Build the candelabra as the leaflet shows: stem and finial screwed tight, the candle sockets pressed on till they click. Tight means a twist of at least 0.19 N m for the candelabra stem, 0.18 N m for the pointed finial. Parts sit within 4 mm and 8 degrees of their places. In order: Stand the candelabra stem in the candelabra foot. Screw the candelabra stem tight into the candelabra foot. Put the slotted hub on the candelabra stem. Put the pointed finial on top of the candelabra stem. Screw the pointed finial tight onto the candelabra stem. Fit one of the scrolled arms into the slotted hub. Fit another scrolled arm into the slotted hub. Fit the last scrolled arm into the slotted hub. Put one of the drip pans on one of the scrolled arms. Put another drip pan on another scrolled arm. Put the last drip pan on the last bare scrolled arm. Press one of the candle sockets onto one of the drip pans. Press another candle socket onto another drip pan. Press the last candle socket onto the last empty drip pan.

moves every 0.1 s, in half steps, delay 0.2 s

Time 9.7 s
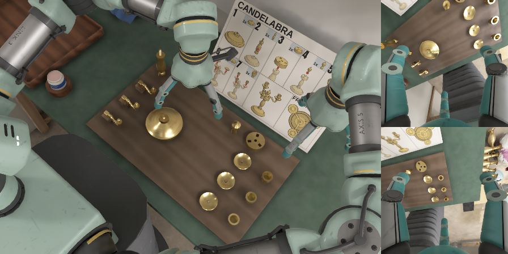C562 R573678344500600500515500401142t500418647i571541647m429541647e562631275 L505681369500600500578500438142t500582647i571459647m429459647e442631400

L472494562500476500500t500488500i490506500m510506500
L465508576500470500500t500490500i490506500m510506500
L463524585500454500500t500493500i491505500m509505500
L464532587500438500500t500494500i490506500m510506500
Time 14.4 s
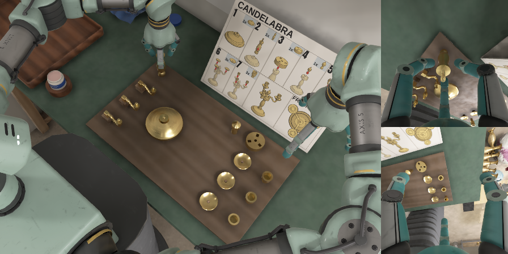C562 R574678344500600500515500401142t500418647i571541647m429541647e562631275 L481726434500600500584500554037t500526647i523487647m477487647e412663418

Lt500499499i497502498m502501498
Lt500495496i491506493m507504494
Lt500490493i485510489m513508490
Lt500489494i485510491
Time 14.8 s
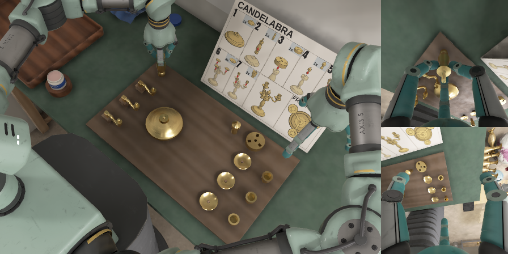C562 R574678344500600500515500401142t500418647i571541647m429541647e562631275 L481726434500600500584500554024t500520646i518489647m484491646e412663418

Lm512506494
hold
hold
Li487509492
hold
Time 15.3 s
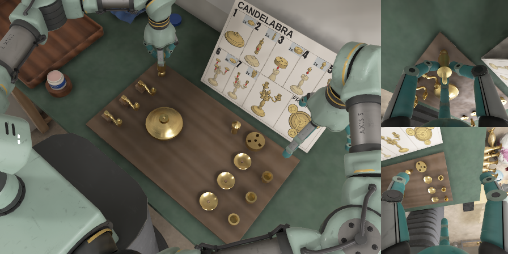C562 R574678344500600500515500401142t500418647i571541647m429541647e562631275 L481726434500600500584500554022t500519645i516490645m485492645e412663418

L499492498
hold
hold
Li488510493
hold
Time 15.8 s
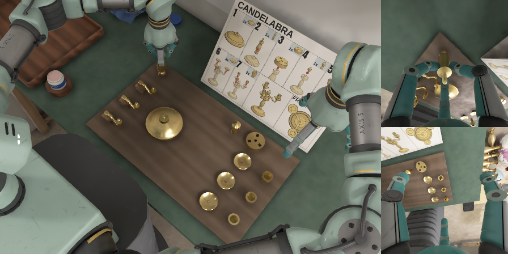C562 R574678344500600500515500401142t500418647i571541647m429541647e562631275 L481726434500600500584500554022t500519645i516490645m485492645e412663418

hold
L497484497
L495474497
L495462497
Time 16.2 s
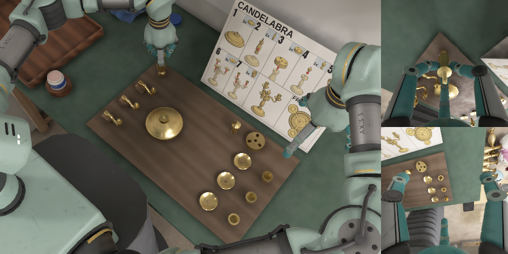C562 R574678344500600500515500401142t500418647i571541647m429541647e562631275 L481726434500600500584500554022t500519645i517490645m485492645e412663418

L495456497
L497456497t500487494i485511491m513506493
L499462496t500485493i483513489m516508492
L499476496t500484492i481514488m518509490
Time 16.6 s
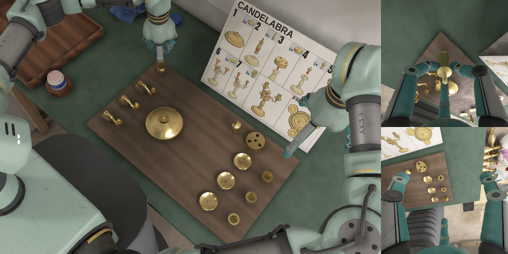C562 R573678344500600500515500401142t500418647i571541647m429541647e562631275 L481719433500600500584500554021t500519645i517490645m485492645e411659418

L499486496i481514487m517509490
hold
hold
hold
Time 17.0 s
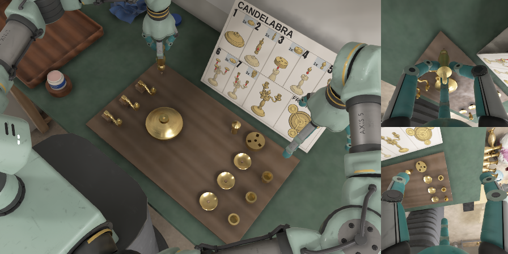C562 R574678344500600500515500401142t500418647i571541647m429541647e562631275 L481717433500600500584500554021t500519645i517491645m486492644e412658418

hold
L497498497
hold
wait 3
R480494503502498501500t500505500i496498500m504498500 L498476486500486500500
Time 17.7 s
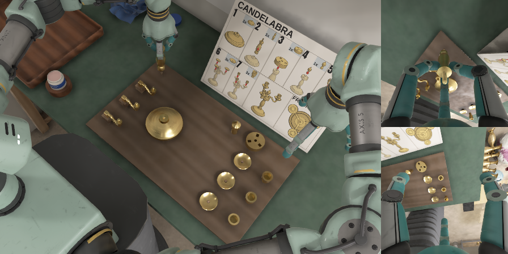C562 R574678344500600500515500401142t500418647i571541647m429541647e562631275 L481717433500600500584500554021t500519645i517491645m486492644e412658418

R461494511507496504500 L498458471500470500500
R439508521510492507500t500504500i496498500m504498500 L501446452500456500500t500484491m516509491
R424528525515490510500t500503500i497498500m503498500 L504448439500446500500
R415548530526482518500t500503500i496498500m504498500 L503458437500436500500e508502498
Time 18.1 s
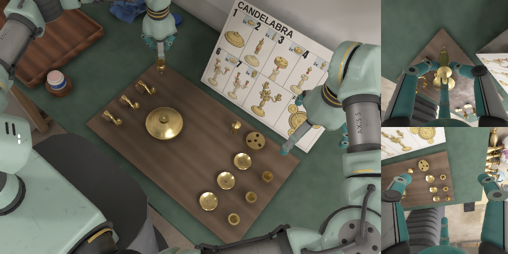C562 R569678346498600503517503402138t500423647i567539647m433539647e562632275 L481713429500600500576500565021t500519645i517491645m486492644e411656418

R409560530536476523500t500503500i497498500m503498500 L504468441500424500500
R401572532540476524500t500503500i497498500m503498500 L502476441500418500500
R391580534539478522500t500503500i497498500m503498500 L503474437500414500500
R384586537536480519500t500503500i497498500m503498500 L503472429500414500500
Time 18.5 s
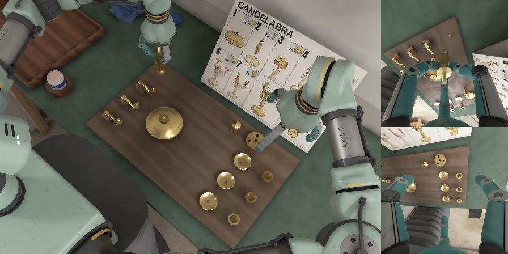C562 R553688352485597519527522406128t500427647i562536647m438536647e565644272 L482707419500600500542500591020t500519645i517491645m486492644e412656418

R377590536536480517500t500503500i497498500m503498500 L502470425500412500500
R380590538536480517500t500503500i497498500m503498500 L502472425500412500500
R382592537536482517500t500503500i497498500m503498500 L500474427500414500500
R384592539535484515500t500503500i497498500m503498500 L502480433498414501500
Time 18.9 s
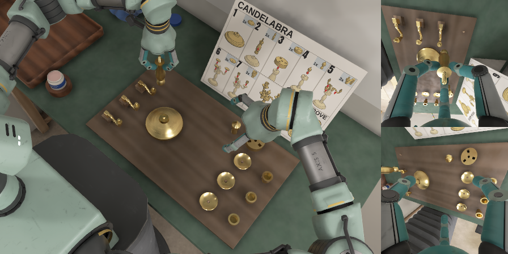C562 R533703359472589536535544417120t500431647i559534647m441534647e567661271 L483703407500600501492499600020t500519645i517491645m486492644e415658417

R385594536535484513500t500503500i497498500m503498500 L501486437498414501500e525510491
R386594538537484513500t500503500i497498500m503498500e487572512 L500492442498414501500e525506493
R390592537536484511500t500503500i496498500m503498500e469608517 L500496442500414500500e523502492
R399580532534486509500t500503500m503498500 L501510437500416500500i481514487m515510491e525518491
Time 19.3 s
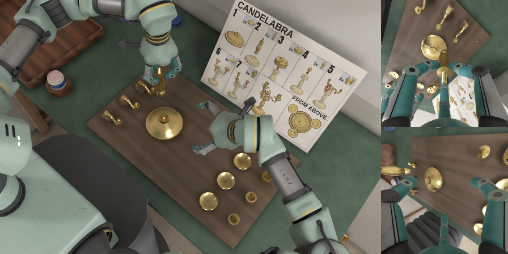C562 R514719367461578550538563432112t500435647i555531647m445531647e564678273 L484701396500600500444500583020t500519645i517491645m486492644e419660416

R412570527527490509500t500503500i496498500m504498500 L503526437500420500500e530528488
R433550521522494506500t500503500i496498500 L503534451500434500500e522530490
R452536515516496504500t500503500m504498500 L502532470500452500500e509526495
R471522508511496501500t500503500i496498500m504498500 L499522488500470500500e505520496
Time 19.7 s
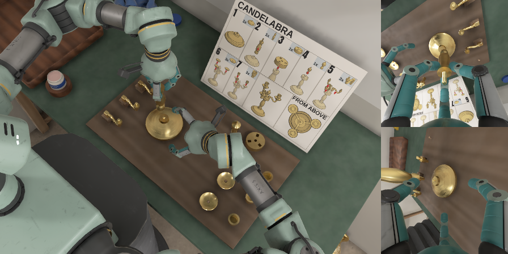C562 R498732372454566559538575446103t500439647i551529647m449529647e558694275 L484705386500600500413500549020t500519645i517491645m486492644e423664414

R485510504504498501500t500504500i496498500m504498500 L497512497e498514501
Rt500503500i496498500m504498500 L498500499500494500500e500504500
Rt500503500i496498500m504498500 Le500502500
Rt500503500i496498500m504498500 L499496498499498498500
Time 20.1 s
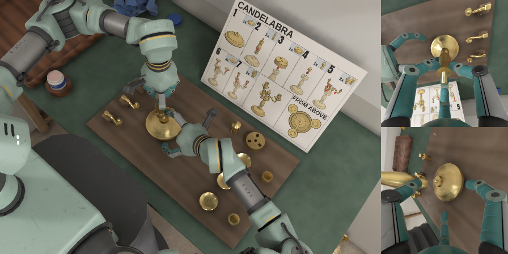C562 R495735374452563561538578450093t500444647i547527647m453527647e557698276 L484709385499600500407499537020t500519645i517491645m485492644e424666414

Rt500503500i496498500m504498500 L499496498
Rt500503500i496498500m504498500
Rt500503500i496498500m504498500 L498496499500500500500
Rt500504500i496497500m504498500
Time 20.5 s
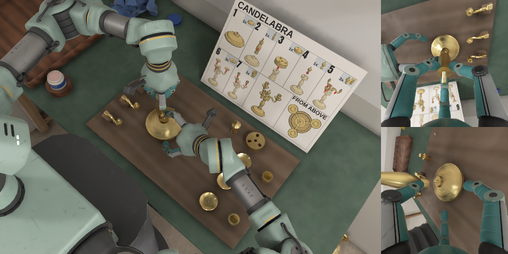C562 R495735374452563561538578450083t500448647i542524647m458524647e556698276 L485709384500600500407500536020t500519645i517491645m486492644e423667414

Rt500504500i496497500m504497500
Rt500505500i496497500m504497500
Rt500505500i495498500m505497500
Rt500505500i495498500m505497500
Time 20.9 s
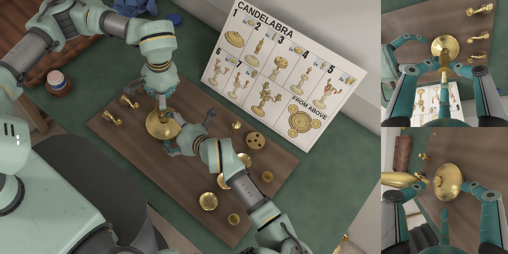C562 R495735374452563561538578450074t500452647i538521647m462522647e556698276 L485709384500600500407500536020t500519645i517491645m486492644e423667414

Rt500505500i495497500m505497500
R499498498t500505500i495497500m505497500
Rt500505500i495497500m505497500
Rt500506500i495497500m505497500
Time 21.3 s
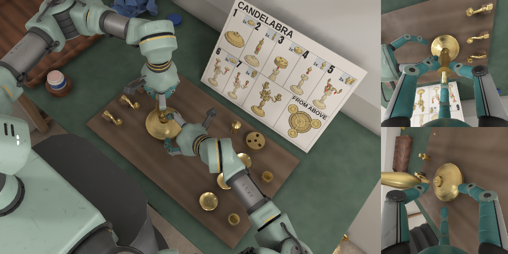C562 R495735374452563561538578450061t500458647i532519647m468518647e556698276 L485709384500600500407500536020t500519645i517491645m486492644e423667414

Rt500506500i495497500m505497500
Rt500506500i495497500m505497500
Rt500506500i495497500m505497500 Li482515488m515509492
Rt500506500i495497500m505497500
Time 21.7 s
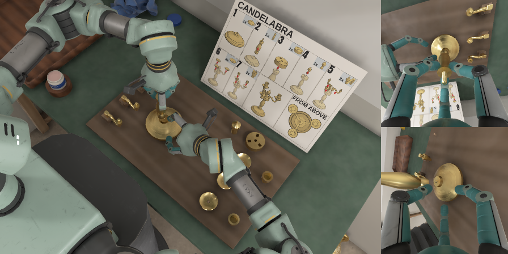C562 R495735373452563561538578450045t500467647i526515647m474515647e557698276 L485709384500600500407500536020t500519645i517491645m486492644e423667414

Rt500506500i495497500m505497500
Rt500506500i495497500m505497500
Rt500506500i495497500m505497500
Rt500506500i495497500m505497500
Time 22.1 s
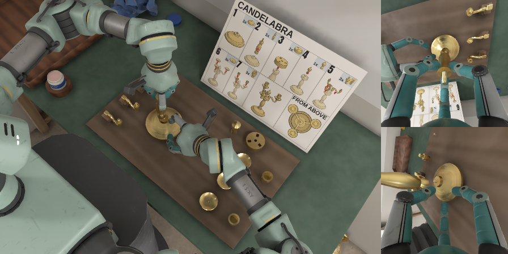C562 R495735373452563561538578450033t500473647i520512647m479512647e557698276 L485709384500600500407500536020t500519645i517491645m486492645e423667414

Rt500506500i495497500m506497500
Rt500506500i495497500m506497500
Rt500506499i495497499m506497499
Rt500506499i494497499m506497499
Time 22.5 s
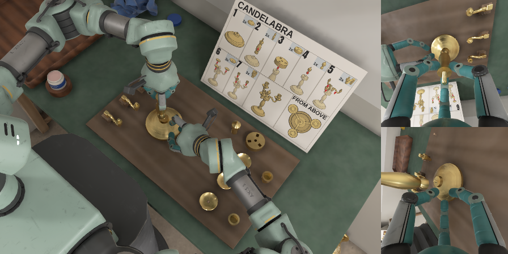C562 R495735373452563561538578450017t500482647i514508647m486508647e557698276 L485709384500600500407500536020t500519645i517491645m486492645e423667414

Rt500505500i495497500m505497500
Rt500504500i496497500m504497500
R495502505t500504500i496497500m504497500 L499502504t501486494i484513490m511507494
R490512515t500505500i495497500m505497500 L505512509t501488495i486512492m509506496
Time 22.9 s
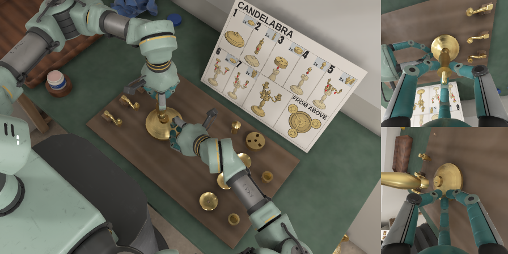C562 R495735373452563561538578450006t500487647i509505647m492505647e557698276 L485709384500600500407500536020t500519645i517491645m486492645e423667414

R488518522i495498500 L506520513t501489495i488511493m507505497
R487522520t500505500 L505522511t501490495i489510493m506504497
R492520515t500502499i496498498m504498498 L502520506m505503497
R493518506t500506497i491495495m509495495 L501518502t501491496i490509494
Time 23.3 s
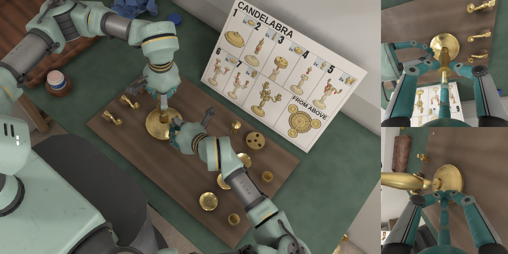C562 R494738377452563561538578450000t500491647i507504648m493503648e555700279 L486712386500600500407500536021t500519645i517491645m485492645e423669414

R496516501t500509495i487493492m513493492 L499512498m504503498
R498516499t500511494i484491490m516492490 Li491509494
R498512499m515492490 Lm503502499
hold
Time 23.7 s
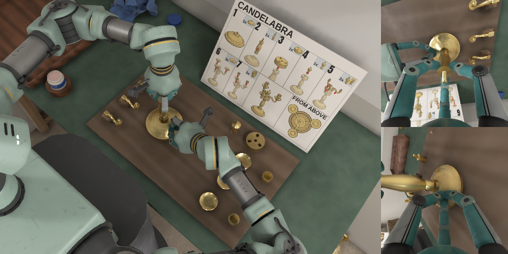C562 R493741378452563561538578450000t500492647i506502647m494502647e554702279 L486715386500600500407500536022t500520645i517491645m485492645e423671414

Lt501491496i491508495
Rt500512494
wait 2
L498498501500546500500
L498498501500594500500
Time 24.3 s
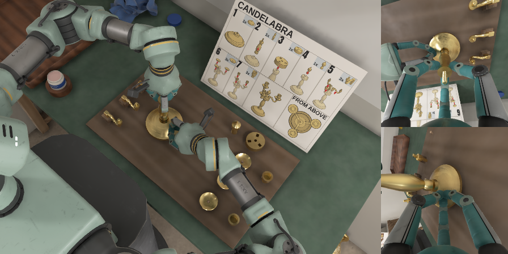C562 R493741378452562562538578451000t500491647i506501647m494500647e554702279 L486715386500600500407500536022t500520645i517492645m485492645e423671413

L498498501500628500500
L498498499500638500500
L496496501500642500500
L496496501500642500500
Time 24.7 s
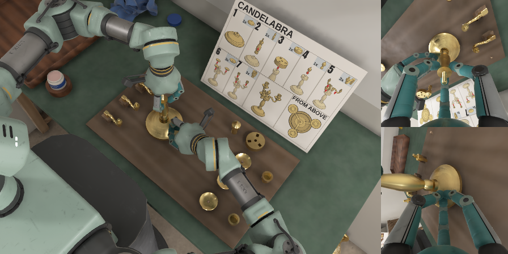C562 R493741378452562562538578451000t500491647i506501647m494500647e554702279 L486716386500600500454500589021t500519645i517491645m485492645e422665414

L496496501500642500500
Ri485494491 L496496501500642500500
L496496501500642500500
L496496501500642500500
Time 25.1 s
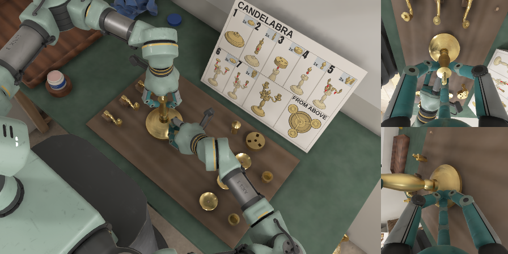C562 R493741378452562562538578451000t500491647i506501647m494500647e554702279 L486716386500600500526500597021t500519645i516490645m484492646e422658415

L496496501500642500500
L497496503500644500500
L497496503500644500500
L499496502500642500500
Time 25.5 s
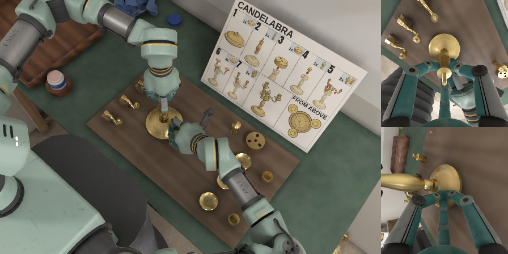C562 R493741378452562562538578451000t500491647i506501647m494500647e554702279 L486716386500600501589500545021t500518645i516490645m483492646e422652415

L499496502500642500500i494510495m506501497
L499496502500642500500
L499496502500642500500e499484498
L499496502500642500500
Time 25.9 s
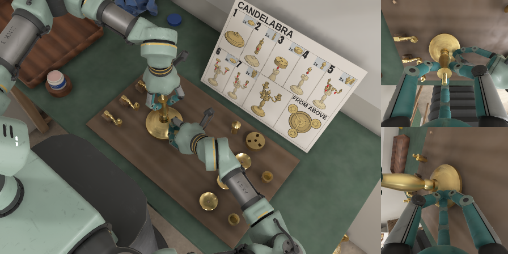C562 R493741378452562562538578451000t500491647i506501647m494500647e554702279 L485716386500600500589500454021t500519645i515490645m483492645e422646414

L499496502500642500500
L501496504500642500500
L501496504500642500500
L501496502499642498500
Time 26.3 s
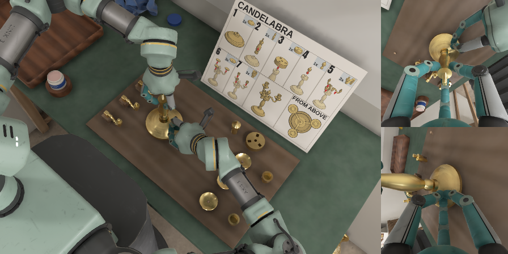C562 R493741378452562562538578451000t500491647i506500647m494500647e554702279 L485716387500600500535500406021t500519645i516491645m483492645e422643414

L501496502499642498500
L502496501500642500500
L502494499500642500500
L502494499500636500500
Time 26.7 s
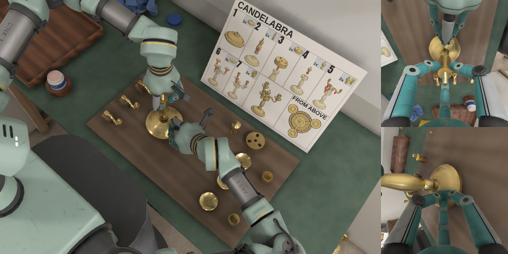C562 R493741378452562562538578451000t500491647i506500647m494500647e554702279 L485716387500600500454500411021t500519645i516492645m484492645e423639413

L500496500500596500500i495508496m506501498
L500496500500552500500
hold
hold
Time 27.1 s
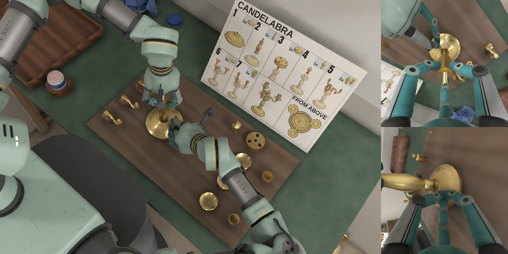C562 R493741378452562562538578451000t500491647i506500647m494500647e554702279 L486716387499600500411499455021t500519645i517492645m484492645e423636412

hold
hold
L500496500499496498500t500496498i497504498m503501499
L500496500499490498500t500499500i499500500m500501500
L500496500500472500500t500501500i501499500m499499500
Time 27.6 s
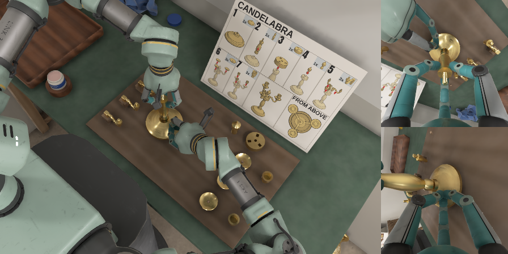C562 R493741378452562562538578451000t500491647i506500647m494500647e554702279 L486716387500600499410499456022t500520645i517492645m484491645e423636412

L499498498502452499500t500502500i502499500m497498500
L499498498502418499500t500503500i503498500m497498500
L497496497500390500500t500502499
L496496499500372500500
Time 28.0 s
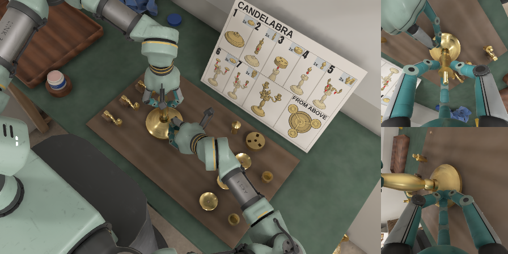C562 R493741378452562562538578451000t500491647i506500647m494500647e554702279 L486716387500600500424500435027t500523646i519491645m482490645e423637412

L496496499500364500500t500501500i502498500m497498500
L496498499500362500500t500502501i502498501m497498501
L496496499500362500500i502498501m497498501
L495496497500362500500t500502501i502498501m498498501
